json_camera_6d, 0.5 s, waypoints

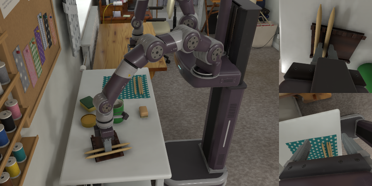R -9 -225 1630, 2 83 56, 100 -5 5, 94. L -136 226 1107, 1 84 55, -30 -52 80, 20. Base. Camera 833, -1 -83 -56
{"right": {"position": [-0.009, -0.225, 1.630], "rotation": [-0.066, -0.557, 0.828, 0.998, -0.050, 0.046], "gripper": 0.094}, "left": {"position": [-0.136, 0.226, 1.107], "rotation": [-0.954, 0.167, -0.247, -0.298, -0.519, 0.801], "gripper": 0.020}, "base": [0.000, 0.000, 0.000]}

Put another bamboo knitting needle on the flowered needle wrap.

{"right": {"position": [-0.009, -0.225, 1.630], "rotation": [-0.066, -0.557, 0.828, 0.998, -0.050, 0.046], "gripper": 0.094}, "left": {"position": [-0.136, 0.230, 1.110], "rotation": [-0.955, 0.165, -0.248, -0.298, -0.519, 0.801], "gripper": 0.000}, "base": [0.000, 0.000, 0.000]}
